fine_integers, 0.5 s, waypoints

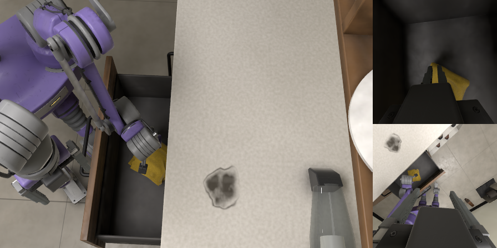R 426 -39 1197, 0 0 -100, 0 -100 0, 80. L 293 226 674, -31 27 -91, 71 71 -2, 12. Camera 698 6 1899, -27 26 -93, 67 74 1
42595,-3857,119683,-31415,-1,-9,8000,29335,22574,67419,-10519,-25234,-1939,1200

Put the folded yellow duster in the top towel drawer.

42594,-3848,119675,-31415,0,-12,8000,33118,15834,71570,-11664,-27981,589,1200
